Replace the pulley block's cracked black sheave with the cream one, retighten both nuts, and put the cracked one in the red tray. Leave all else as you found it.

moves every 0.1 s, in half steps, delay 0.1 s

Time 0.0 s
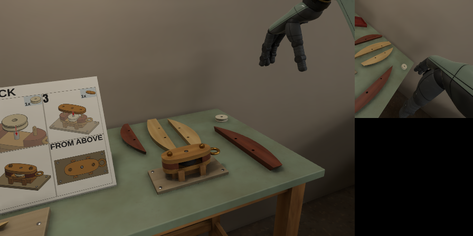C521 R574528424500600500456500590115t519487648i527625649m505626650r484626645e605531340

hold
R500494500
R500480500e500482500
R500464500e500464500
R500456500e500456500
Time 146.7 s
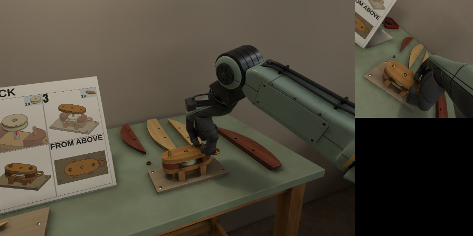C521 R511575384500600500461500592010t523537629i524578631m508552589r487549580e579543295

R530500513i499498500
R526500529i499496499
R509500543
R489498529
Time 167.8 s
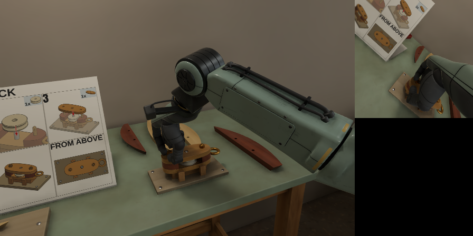C521 R489575376499600500453500588009t522536629i524577631m508552589r487549580e570540296

R526500522i499499500
R520500544
R512500553
R491498526i499499500
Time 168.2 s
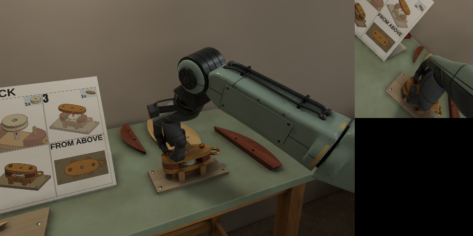C521 R492575382500600500453500588009t522536629i524576631m508552590r487549580e570539300

R478500494
R472500484
R474500478
R486500464t507502500
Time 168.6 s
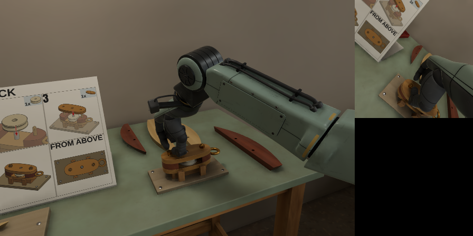C521 R490575383500600500453500588010t517535629i523576631m508552590r487549580e568538301

R508502461
R520500482t501501500
R523500503t499500500
R525500511
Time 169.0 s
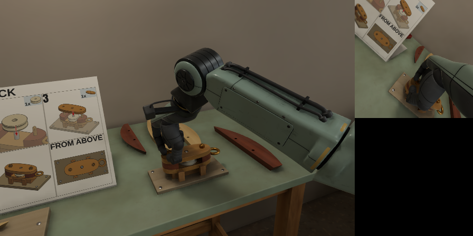C521 R489575376499600500453500588009t524537629i523577631m508552590r487549580e570540296

R524500518i501498499
R510502534i501495498
R492500539
R481498520
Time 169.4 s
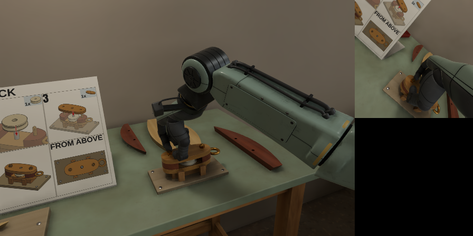C521 R492575382500600500453500588009t522537629i524576630m508552590r487549580e569538300

R479500496i500501500
R477500488
R479500484
R494500469t504503498
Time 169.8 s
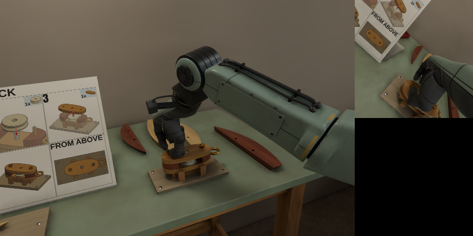C521 R489575382500600500453500588011t520534630i524576630m508552590r487549580e568538301

R511504462
R519502480t501501499
R520498503t499500500
R525498511t499500501
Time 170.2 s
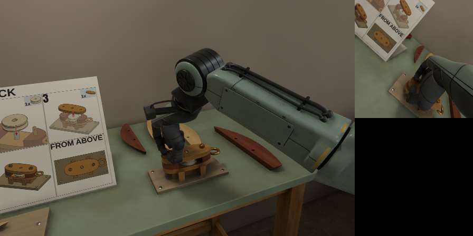C521 R489575376499600500453500588009t523537628i524578631m508552590r487549580e570540297

R527500519i499498500
R516502537499502498500i499495499
R494500542i500495499
R480498521i500498499
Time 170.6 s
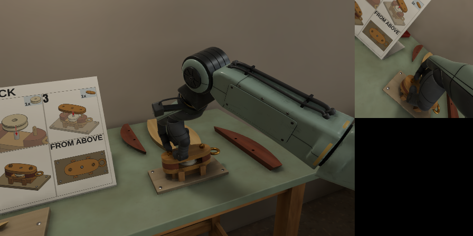C521 R493575381500600500453500588009t522537629i523577631m508552590r487549580e571539299

R476500495i500500499
R476500486i500501500
R478500482t505502499
R492500465
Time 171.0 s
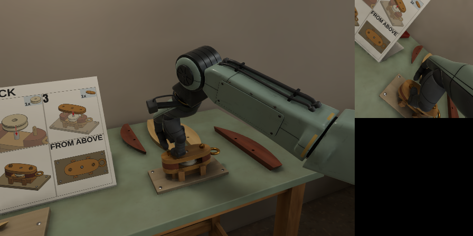C521 R489575382500600499453501588011t519534630i524576630m508552590r487549580e568538301

R509504458t503503498
R519502480t500501500
R521498504t499500500
R525500511
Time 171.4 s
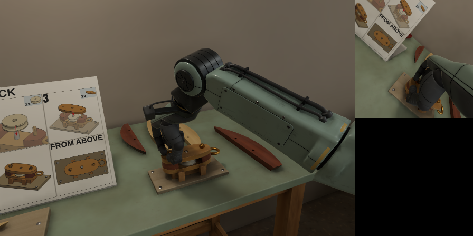C521 R489575376500600500453500588009t523537628i524577631m508552590r487549580e570540297

R528500514
R530500513i499498499
hold
Ri499494498
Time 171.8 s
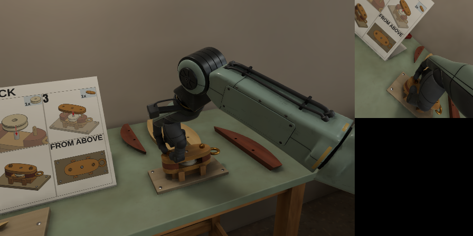C521 R493575378500600500453500588011t522537628i523580631m508552590r487549580e572540297

R502502496i500494499
Ri500495499
R492502502
R485504522i500496499
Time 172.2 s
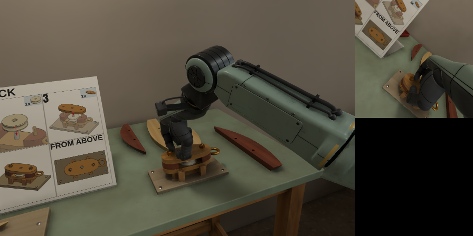C521 R494574379500600500454500589009t522537628i523577631m508552590r487549580e572540297

R479502535
R479500519i499500500
R480500497i500502500
R479498491
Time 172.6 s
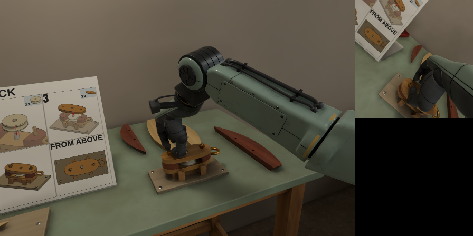C521 R491575383501600499453501588009t520535629i524573630m508552590r487549580e569538301

R481500488t503502499i500502500
R495502471
R511504462
R519500480
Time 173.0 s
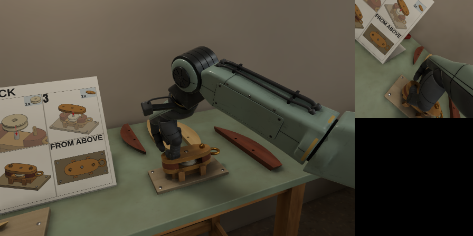C521 R488575379500600500453500588008t522537628i524576630m508552590r487549580e568539299

R522498502
R525500511
R525500520t499500500
R519500542i499498499
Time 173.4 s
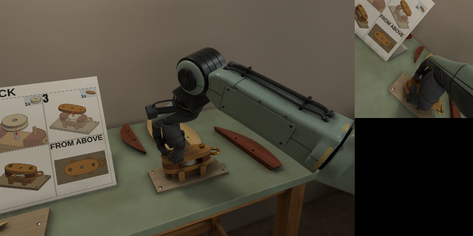C521 R490575376499600500452500588009t523537628i525578631m508552590r487549580e571540297

R510500550i499496499
R489498525i499498500
R476500495i500500501
R473500485i500501500
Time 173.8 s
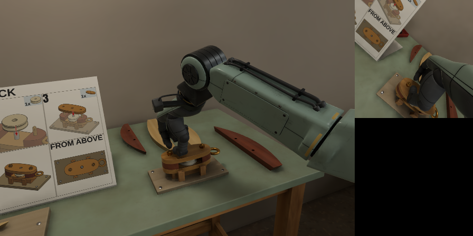C521 R492575384500600499453501588008t522537628i524575630m508552590r487549580e569538301

R476500477t505500501
R488502463
R507504459t506501499
R517500481t501501499
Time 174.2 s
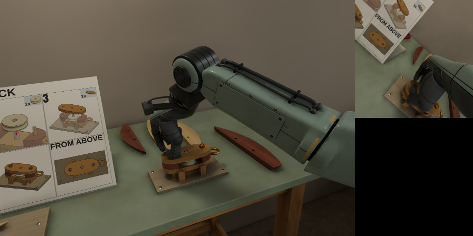C521 R488575379500600500453500588009t522536629i524576630m508552590r487549580e568539299

R521498504t499500499
R525500511t498500500
R527502519i499499500
R519502542
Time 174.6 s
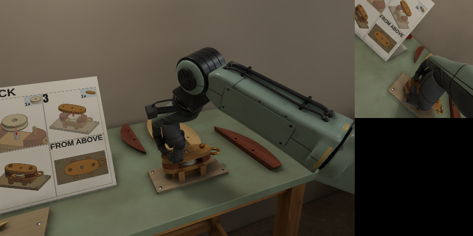C521 R490575376499600500452500588009t523536628i525577630m508552590r487549580e571540297

R513500555
R499498531
R483500498
R471500485
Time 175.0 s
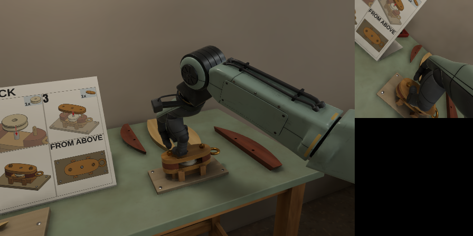C521 R492575384500600499453501588009t522536628i523576630m508552590r487549580e569538301

R474500478
R490500466t504502499
R511504462
R520500482t500501500
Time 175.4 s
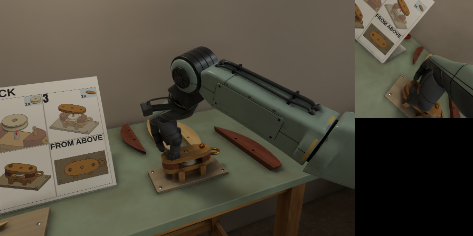C521 R488575379500600500453500588009t522536629i523576630m508552590r487549580e568539299

R523498503
R526500513t499500500
R528500521
R521500541
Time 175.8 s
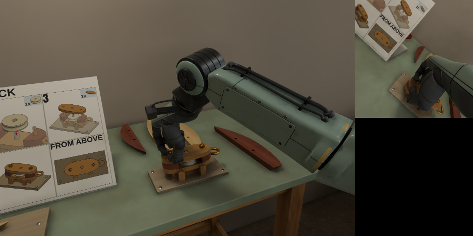C521 R490575376500600500452500588009t522537629i524577631m508552590r487549580e571540297

R512500553i499498499
R489496525
R475500493
R472502484
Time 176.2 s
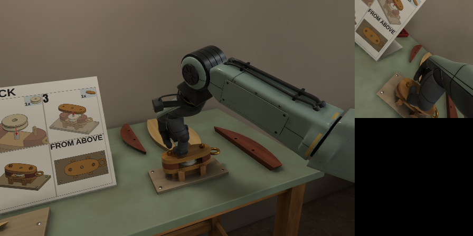C521 R492575384500600499453501588009t522537629i524576630m508552590r487549580e569538301

R477500479t505500501
R489500465t507502500
R508504461
R518502483t500501500
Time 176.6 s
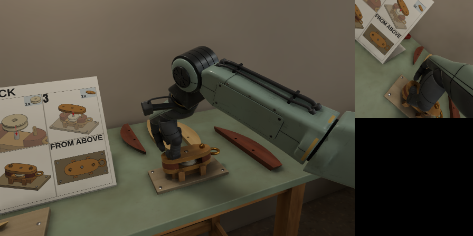C521 R488575379500600500453500588009t523536629i524576630m508552590r487549580e568539299

R523498503
R525498511
R528500514
R531500515i499499500
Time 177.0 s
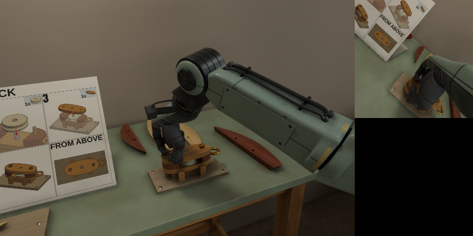C521 R490575376500600500452500588009t523537629i524577630m508552590r487549580e571540297

hold
hold
R529500515
R529500515i498498500
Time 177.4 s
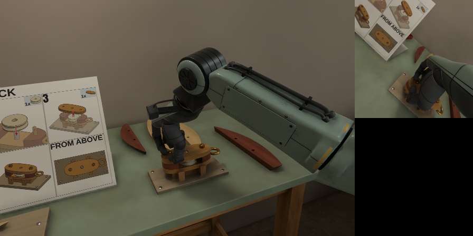C521 R490575376500600500451500587009t523537629i525577631m508552590r487549580e571540297

R529494515
R531488515i498498500
R531482515
R516482507i499494497
